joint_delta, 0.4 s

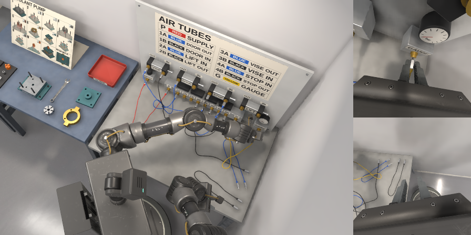R joints 149 7 -106 132 -70 23 55, 407 -119 280, 43 -21 -88, -43 -90 0, 28. L joints 98 1 -124 44 -54 -5 10, 811 179 76, 59 18 -79, 66 -67 34, 12. Torso joints 657. Base. Camera 110 -330 1692, 18 40 -90, 94 -32 5

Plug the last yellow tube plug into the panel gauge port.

R500500499496499501495500 L481498530447495494449488 T499 B500500500
